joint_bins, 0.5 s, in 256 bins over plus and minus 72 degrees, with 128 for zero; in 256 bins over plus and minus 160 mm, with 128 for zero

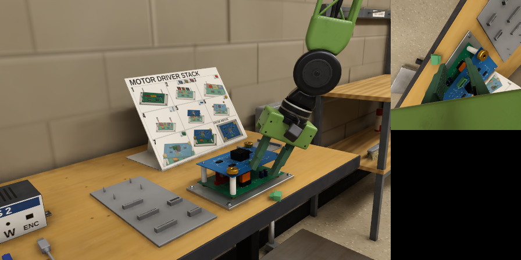R joints -13 42 124 7 -11 68, 800 169 873, 42 8 -90, 79 47 40, 40. Torso joints 662. Base. Camera 649 840 1157, 41 -88 -26, -91 -41 -5

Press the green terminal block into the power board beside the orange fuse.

127 130 141 133 98 60 102 128 128 128 128
